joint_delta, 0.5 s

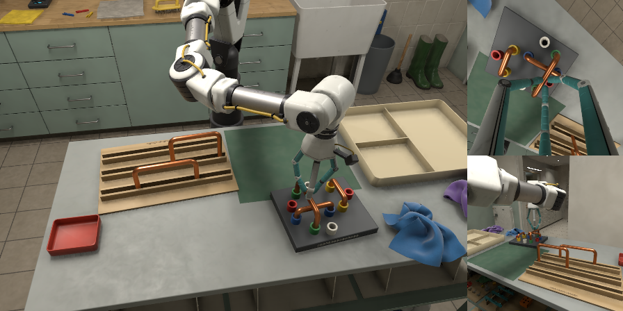R joints 62 65 -42 63 -111 102 -52, 550 -572 114, 0 0 -100, -73 -68 0, 12, tips 0 -12 199, 11 7 199, -11 7 199. Torso joints 374. Base. Camera 647 -1203 814, -33 65 -69, 89 46 1

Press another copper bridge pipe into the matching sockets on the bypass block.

R488499498500502487502488t500509500i492495500m508495500
